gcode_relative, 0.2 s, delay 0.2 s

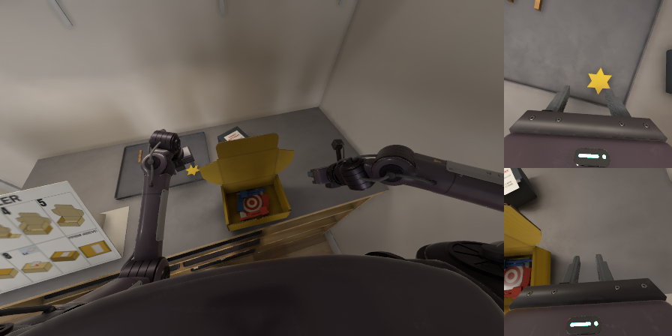R 436 -299 915, 57 5 -82, 9 -100 -1, 30. L 569 210 870, 24 8 -97, 32 -95 0, 68. Base. Head -9 54. Camera 127 -12 1441, 57 -9 -82, -15 -99 0

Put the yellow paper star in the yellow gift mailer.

T2 G91 G1 X5.9 Y-3.3 Z-2.8 A0.0 B-0.1 C0.2 S68.0
